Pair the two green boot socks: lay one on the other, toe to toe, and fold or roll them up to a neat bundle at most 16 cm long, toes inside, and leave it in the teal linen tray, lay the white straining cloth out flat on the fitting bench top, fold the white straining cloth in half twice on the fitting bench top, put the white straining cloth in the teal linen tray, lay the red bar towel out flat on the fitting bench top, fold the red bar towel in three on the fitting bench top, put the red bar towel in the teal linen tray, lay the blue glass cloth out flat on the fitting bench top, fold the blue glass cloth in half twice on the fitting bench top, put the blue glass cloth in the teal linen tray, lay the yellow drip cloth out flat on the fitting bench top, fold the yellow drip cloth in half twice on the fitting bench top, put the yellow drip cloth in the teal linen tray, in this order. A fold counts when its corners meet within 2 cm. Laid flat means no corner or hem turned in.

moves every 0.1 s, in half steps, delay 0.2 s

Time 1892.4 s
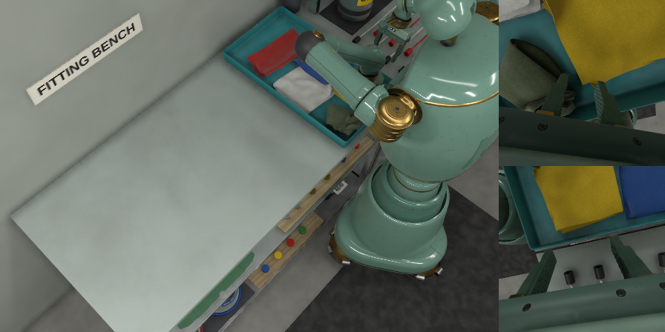C561 R628864566481596480428500569076e709798605 L605882528500600496597501523033e557784499

R505500504500500503500 L508512494502468499500
R504498505 L508514494502468499497
R506498505 L508514494503470500500
R506498505500500500500 L506514495503470500497
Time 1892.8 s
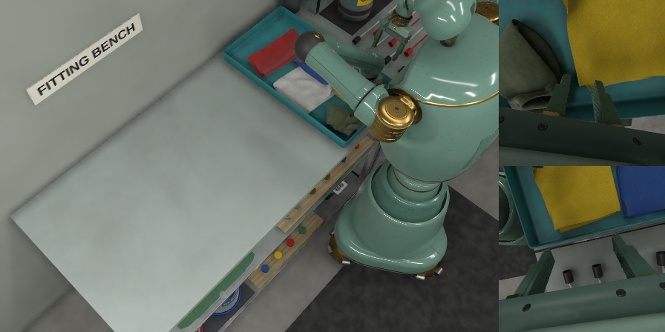C561 R628863567479595478428500569080e711798604 L606884528501600497589500545027e557785499

R506498505 L506512495502472499500
R504498505498500501500 L506512495502474499500
R504498502 L506510495502480499500
R504500499 L506508495500486500500
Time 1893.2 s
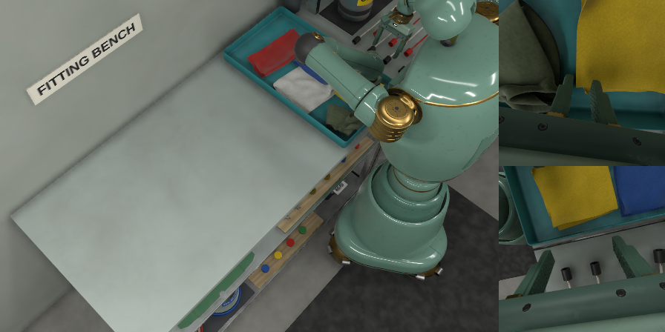C561 R629862569478595478428500569080e713797604 L606886527503600499577498563024e557786500

L505504496501492502500
L505502496501496502503
hold
L506502495498500501496
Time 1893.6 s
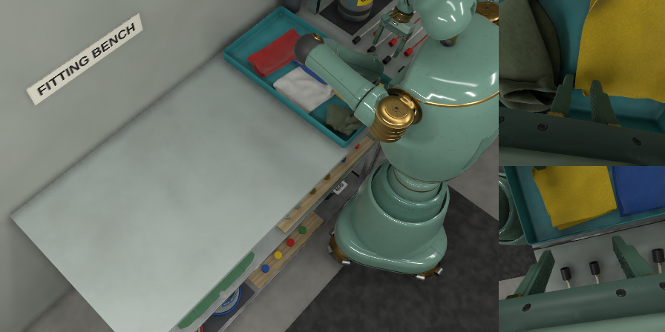C561 R629861570478595477428500569080e714797603 L606887527503600501572497570024e557787500

hold
hold
hold
L504506495
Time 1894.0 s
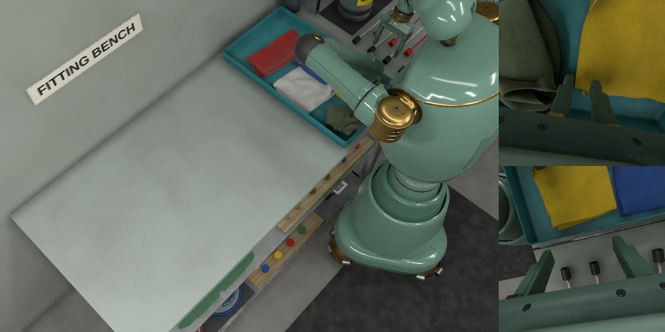C561 R629861570478595477428500569080e714797603 L607887527503600500572498570023e557787500

L501512494500498500500
L501518494
L501520494
L504518495
L504512495
